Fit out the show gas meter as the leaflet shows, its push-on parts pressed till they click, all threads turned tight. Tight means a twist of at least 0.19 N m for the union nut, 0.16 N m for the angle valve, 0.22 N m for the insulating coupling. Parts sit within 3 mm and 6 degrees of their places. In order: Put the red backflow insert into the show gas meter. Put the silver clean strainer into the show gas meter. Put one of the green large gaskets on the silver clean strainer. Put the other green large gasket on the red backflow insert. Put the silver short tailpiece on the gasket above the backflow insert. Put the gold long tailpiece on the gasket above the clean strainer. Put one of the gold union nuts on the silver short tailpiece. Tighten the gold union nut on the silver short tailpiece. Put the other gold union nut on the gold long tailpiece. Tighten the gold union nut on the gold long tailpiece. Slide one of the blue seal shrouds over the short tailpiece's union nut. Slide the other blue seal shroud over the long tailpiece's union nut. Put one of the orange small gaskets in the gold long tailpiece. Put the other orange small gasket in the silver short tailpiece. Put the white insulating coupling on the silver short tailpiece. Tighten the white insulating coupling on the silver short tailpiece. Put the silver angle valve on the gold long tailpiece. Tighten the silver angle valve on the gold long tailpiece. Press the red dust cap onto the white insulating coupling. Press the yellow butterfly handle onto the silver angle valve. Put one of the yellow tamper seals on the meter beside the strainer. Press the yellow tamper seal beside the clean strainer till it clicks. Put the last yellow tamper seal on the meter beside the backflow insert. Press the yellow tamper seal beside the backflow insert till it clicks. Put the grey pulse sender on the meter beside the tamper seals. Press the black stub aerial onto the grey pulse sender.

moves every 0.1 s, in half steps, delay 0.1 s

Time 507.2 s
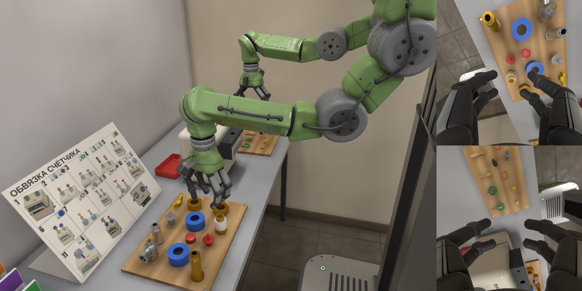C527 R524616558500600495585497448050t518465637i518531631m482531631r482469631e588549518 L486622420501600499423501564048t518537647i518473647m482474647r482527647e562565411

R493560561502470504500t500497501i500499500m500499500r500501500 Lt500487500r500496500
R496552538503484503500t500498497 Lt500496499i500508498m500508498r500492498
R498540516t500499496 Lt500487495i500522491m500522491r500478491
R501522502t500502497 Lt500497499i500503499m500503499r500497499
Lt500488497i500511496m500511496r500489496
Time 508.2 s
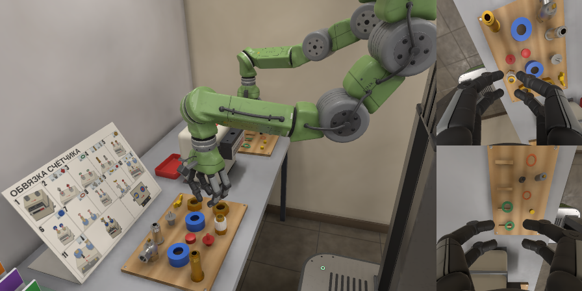C527 R522632571499600496595500470042t518471631i518529631m482529631r482471631e581551527 L486622420500600500423500564021t518519646i518482646m482482646r482518646e562566411

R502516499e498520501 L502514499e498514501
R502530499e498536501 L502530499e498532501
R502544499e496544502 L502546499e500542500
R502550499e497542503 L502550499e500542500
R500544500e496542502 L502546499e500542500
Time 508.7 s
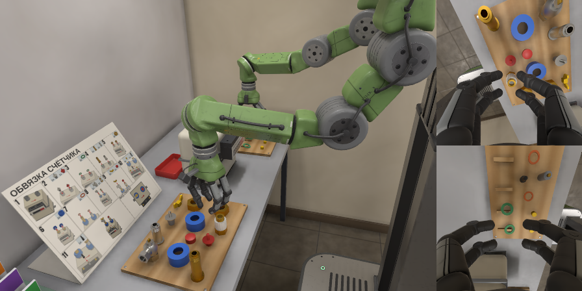C527 R522639571499600496595500470042t518471631i518529631m482529631r482471631e581557527 L486629420500600500423500564023t518520647i518481646m482481646r482520646e562571411

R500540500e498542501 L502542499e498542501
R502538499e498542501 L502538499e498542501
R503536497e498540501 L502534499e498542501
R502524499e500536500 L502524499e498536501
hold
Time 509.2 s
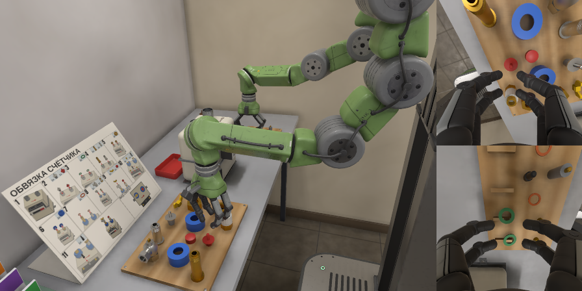C527 R522651571499600496595500470042t518471631i518529631m482529631r482471631e581568527 L486641420500600500423500564023t518520647i518481646m482481646r482520646e563583411

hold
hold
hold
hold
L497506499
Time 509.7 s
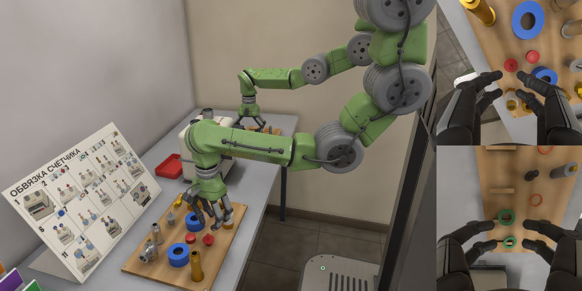C527 R522652571499600496595500470042t518471631i518529631m482529631r482471631e581571527 L486642420500600500423500564023t518520647i518481646m482481646r482520646e563585411

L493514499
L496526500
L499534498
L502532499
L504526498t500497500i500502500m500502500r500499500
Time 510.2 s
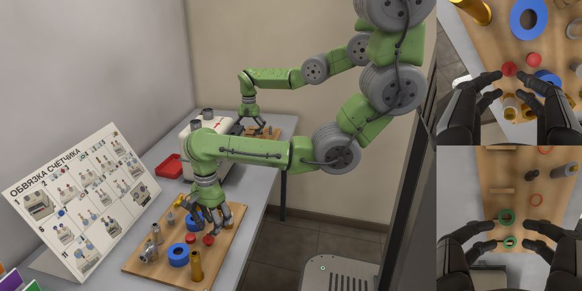C527 R522652571499600496595500470042t518471631i518529631m482529631r482471631e581571527 L485648420501600499423501564023t518520647i518481646m482481646r482520646e561586412

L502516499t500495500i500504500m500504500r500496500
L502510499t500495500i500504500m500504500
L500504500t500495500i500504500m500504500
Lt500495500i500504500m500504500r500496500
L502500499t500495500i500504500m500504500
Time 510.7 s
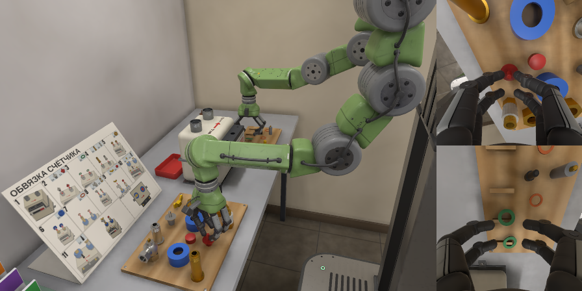C527 R522652571499600496595500470042t518471631i518529631m482529631r482471631e581571527 L485652420500600500423500564013t518514647i518485646m482485646r482516646e561586412

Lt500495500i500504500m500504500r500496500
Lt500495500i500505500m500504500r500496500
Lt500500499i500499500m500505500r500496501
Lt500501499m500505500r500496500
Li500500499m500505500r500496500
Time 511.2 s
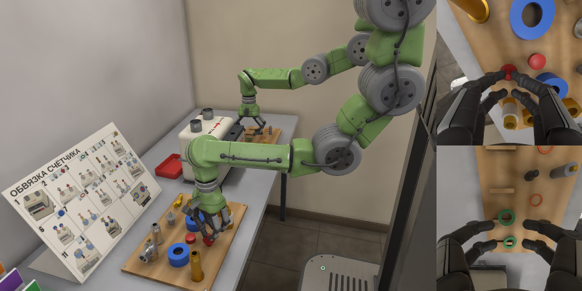C527 R522652571499600496595500470042t518471631i518529631m482529631r482471631e581571527 L485652420500600500423500564007t518510647i518487647m482491646r482511647e562586412

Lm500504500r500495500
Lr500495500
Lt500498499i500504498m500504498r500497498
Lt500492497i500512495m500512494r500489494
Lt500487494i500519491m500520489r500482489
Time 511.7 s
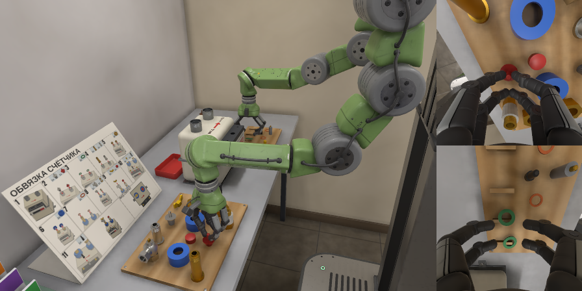C527 R522652571499600496595500470042t518471631i518529631m482529631r482471631e581571527 L485652420500600500423500564006t518510646i518488646m482494647r482507647e562587412

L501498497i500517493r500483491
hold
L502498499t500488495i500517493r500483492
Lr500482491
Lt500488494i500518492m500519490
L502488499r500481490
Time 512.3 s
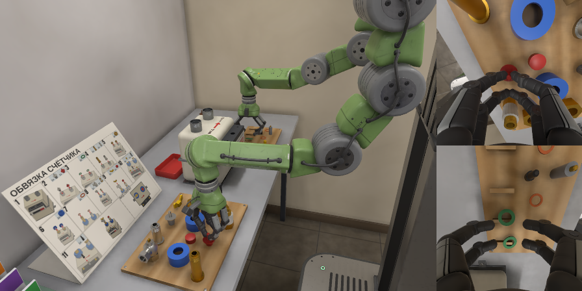C527 R522652571499600496595500470042t518471631i518529631m482529631r482471631e581571527 L485652420500600500423500564003t518508646i518490646m482496646r482506646e562587411

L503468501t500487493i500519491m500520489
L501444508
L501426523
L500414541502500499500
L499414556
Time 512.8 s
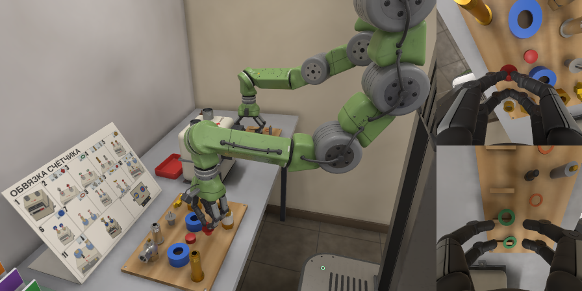C527 R522652571499600496595500470042t518471631i518529631m482529631r482471631e581571527 L485641423500600500423500564003t518508646i518490646m482496646r482506646e562585412

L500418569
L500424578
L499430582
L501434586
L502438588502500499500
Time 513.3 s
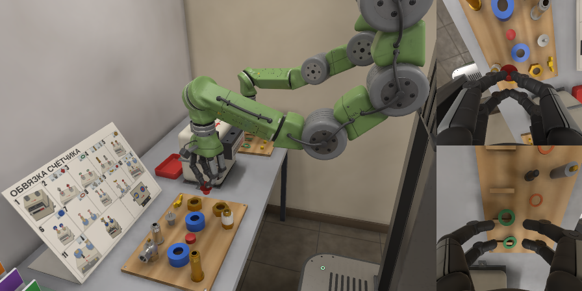C527 R522652571499600496595500470042t518471631i518529631m482529631r482471631e581571527 L485620441500600500423500564003t518508646i518490646m482496646r482506646e555578417

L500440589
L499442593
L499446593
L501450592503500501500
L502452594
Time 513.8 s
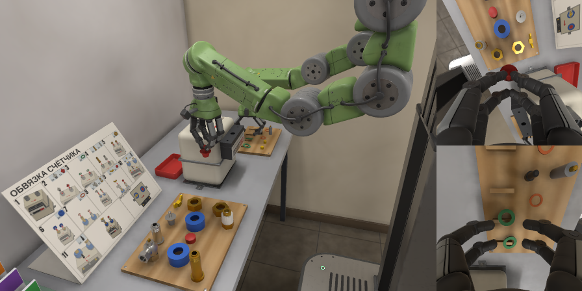C527 R522652571499600496595500470042t518471631i518529631m482529631r482471631e581571527 L484604466500600500423500564003t518508646i518490646m482496646r482506646e547568429

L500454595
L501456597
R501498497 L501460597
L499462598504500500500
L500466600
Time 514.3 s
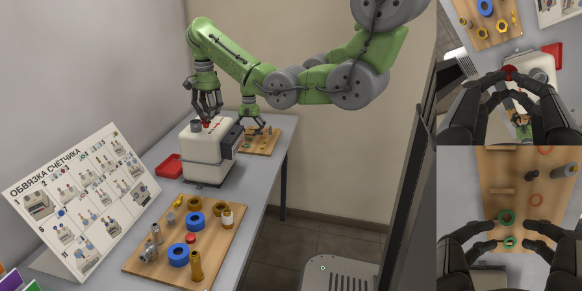C527 R522652571499600496595500470042t518471631i518529631m482529631r482471631e581571527 L484593493500600500423499564003t518508646i518490646m482496646r482506646e538557445

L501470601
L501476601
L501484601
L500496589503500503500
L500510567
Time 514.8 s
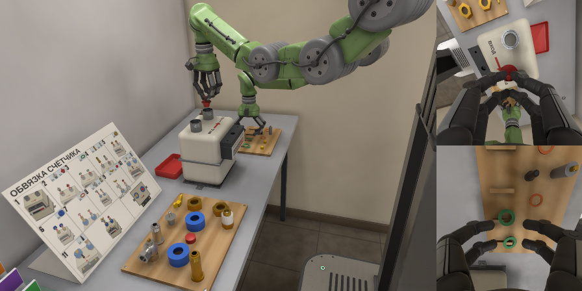C527 R522652571499600496595500470042t518471631i518529631m482529631r482471631e582571527 L484586522500600501423500564003t518508646i518490646m482496646r482506646e532546465

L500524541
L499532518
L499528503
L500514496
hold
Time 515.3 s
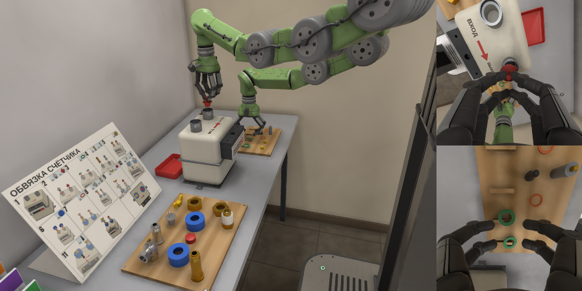C527 R522652571499600496595500470042t518471631i518529631m482529631r482471631e582571527 L484592533499600502423498564003t518508645i518489646m482496646r482506646e531540471

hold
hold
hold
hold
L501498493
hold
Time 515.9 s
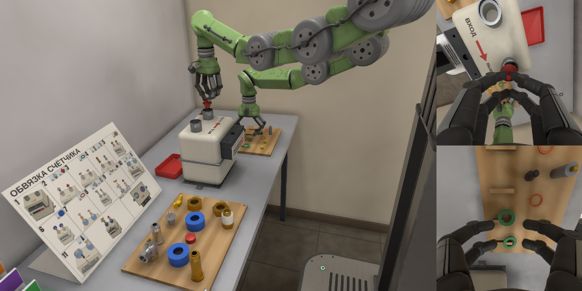C527 R522652571499600496595500470042t518471631i518529631m482529631r482471631e582571527 L483592533499600503423498564003t518508645i518489646m482496646r482506646e531541471

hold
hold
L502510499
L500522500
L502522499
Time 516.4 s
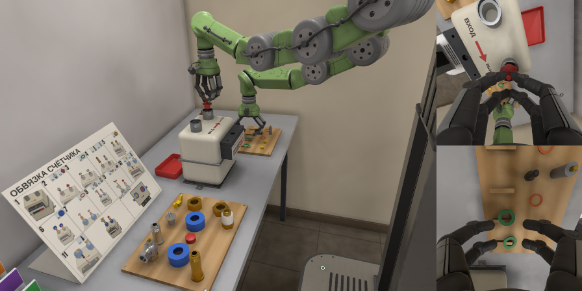C527 R522652571499600496595500470042t518471631i518529631m482529631r482471631e582571527 L483594533499600502423498564003t518508645i518489646m482496646r482506646e531541471

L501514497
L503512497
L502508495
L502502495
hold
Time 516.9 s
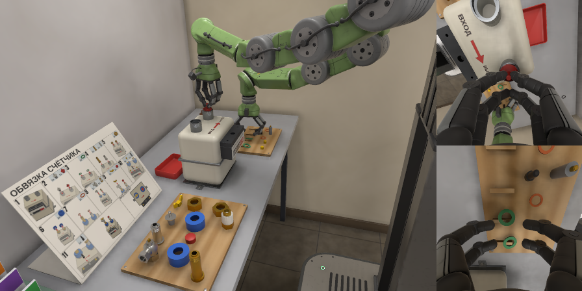C527 R522652571499600496595500470042t518471631i518529631m482529631r482471631e582571527 L483598533499600502423498564003t518508645i518489646m482496646r482506646e531542470

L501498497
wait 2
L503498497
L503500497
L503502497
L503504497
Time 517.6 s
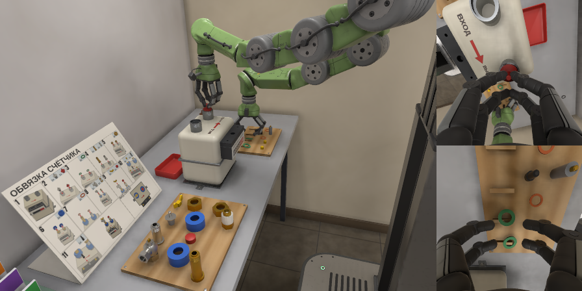C527 R522652571499600496595500470042t518471631i518529631m482529631r482471631e582571527 L483598533499600502423498564003t518508645i518489646m482496646r482506646e531543470

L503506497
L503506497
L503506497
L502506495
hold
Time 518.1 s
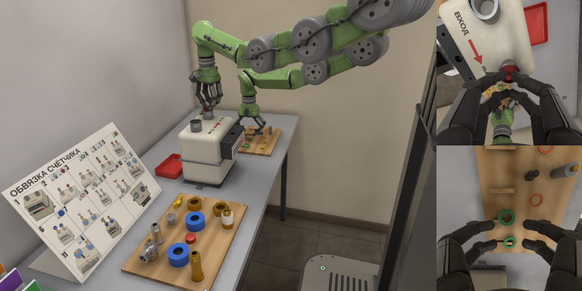C527 R522652571499600496595500470042t518471631i518529631m482529631r482471631e582571527 L483600533499600502423498564003t518508645i518489646m482496646r482506646e531543470

hold
hold
Lt500493497i500510496m500510495r500490495
L503498497t500499500i500501500m500501500r500499500
Lt500501500i500499500m500499500r500501500
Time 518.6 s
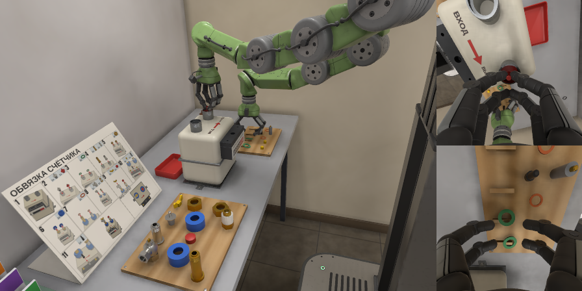C527 R522652571499600496595500470042t518471631i518529631m482529631r482471631e582571527 L483601533499600502423498564003t518509646i518490646m482496646r482506646e531543470

Lt500501500i500498500m500499500r500501500
Lt500502499i500498499m500498499r500502499
L502494495t500499499i500501499m500501499r500499499
L502478495t500505500i500495500m500494500r500506500
L501460493t500509501i500491501m500487501r500510501
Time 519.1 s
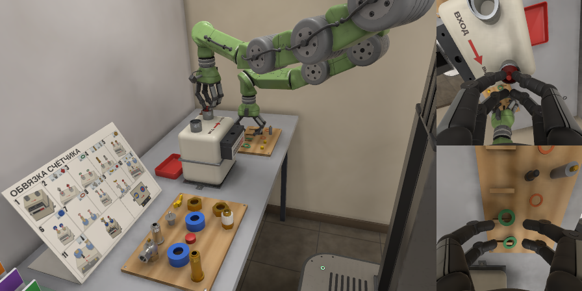C527 R522652571499600496595500470042t518471631i518529631m482529631r482471631e582571527 L483600533499600502423498564008t518511646i518487645m482494646r482509645e532543470

L498452486r500510501
L495452472i500496501
L487462447t500501500m500496500r500503500
L480476424
L474492407497500499500r500501500
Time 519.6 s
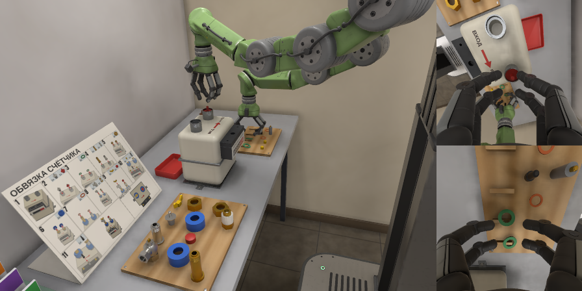C527 R522652572499600496595500470042t518471631i518529631m482529631r482471631e582571527 L481589525499600503423497564024t518520647i518480647m482481647r482519646e531545467

L471506397
L469516398
L470522400
L471530399
L472534401497500499500
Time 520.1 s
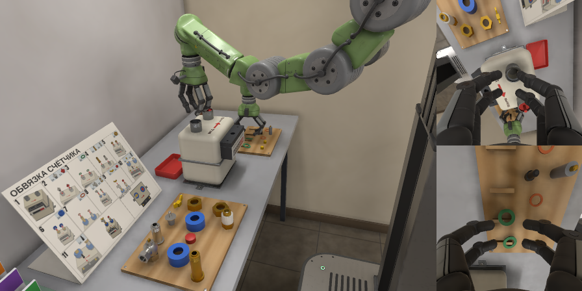C527 R522652571499600496595500470042t518471631i518529631m482529631r482471631e581571527 L473593499499600503423497564024t518520647i518480647m482480647r482520646e530554452

L471536404
L472540406
L473544409497500499500
L473548409
L474552411
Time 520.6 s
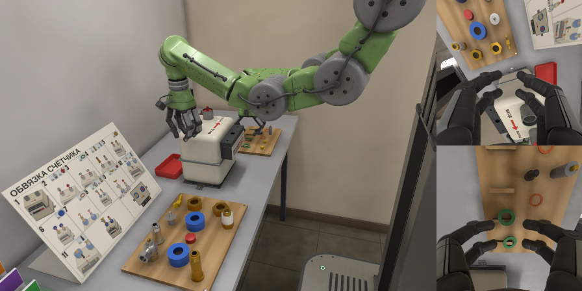C527 R522652571499600496595500470042t518471631i518529631m482529631r482471631e581571527 L465604474500600501423499564024t518520647i518480647m482480647r482520646e530563438

L476556415
L475560419498500501500
L477564423
L480570430
L483576438
